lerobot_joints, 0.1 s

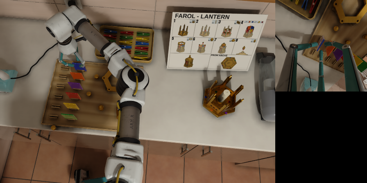R joints 76 18 -71 57 -110 95 51, 657 -60 995, 0 0 -100, -96 26 0, 29, tips 0 -21 199, 18 10 200, -18 10 200. Torso joints 465. Base. Camera 63 -264 2041, 36 -6 -93, -16 -99 0
{"j1.pos": 75.8, "j2.pos": 18.2, "j3.pos": -70.8, "j4.pos": 57.1, "j5.pos": -109.7, "j6.pos": 94.8, "j7.pos": 51.1, "grip.pos": 16, "thumb_x.pos": 0.0, "thumb_y.pos": -21.0, "thumb_z.pos": 199.1, "index_x.pos": 17.6, "index_y.pos": 9.9, "index_z.pos": 199.9, "middle_x.pos": -18.4, "middle_y.pos": 10.5, "middle_z.pos": 199.5, "t1.pos": 465.2, "forward.pos": 0.0, "left.pos": 0.0, "turn_left.pos": 0.0}

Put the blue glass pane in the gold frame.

{"j1.pos": 74.9, "j2.pos": 18.2, "j3.pos": -71.1, "j4.pos": 57.0, "j5.pos": -110.1, "j6.pos": 93.7, "j7.pos": 51.0, "grip.pos": 16, "thumb_x.pos": 0.0, "thumb_y.pos": -20.1, "thumb_z.pos": 199.1, "index_x.pos": 17.8, "index_y.pos": 10.2, "index_z.pos": 199.2, "middle_x.pos": -17.6, "middle_y.pos": 10.6, "middle_z.pos": 199.5, "t1.pos": 465.2, "forward.pos": 0.0, "left.pos": -0.1, "turn_left.pos": 0.0}
